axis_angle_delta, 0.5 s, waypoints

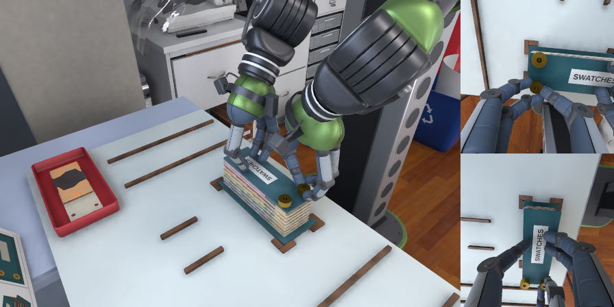R 463 117 100, 0 0 -100, -98 -18 0, 20, tips 0 -19 146, 12 18 147, -12 18 146. L 433 219 93, 0 2 -100, 0 -100 -2, 1, tips 0 12 144, 12 -16 146, -12 4 141. Base. Camera 749 465 446, -46 -66 -60, -81 59 -3

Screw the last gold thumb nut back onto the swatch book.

right position: 0.0 0.0 0.0; gripper: 2.0; thumb: 0.0 0.0 0.0; index: 0.0 0.0 0.0; middle: 0.0 0.0 0.0
left position: 0.1 0.2 0.5; rotation: 0.23 0.97 0.10 0.1; gripper: 3.0; thumb: 0.0 1.3 0.1; index: 0.0 -0.6 0.0; middle: 0.0 -2.8 0.6
base: 0.0 0.0 0.0
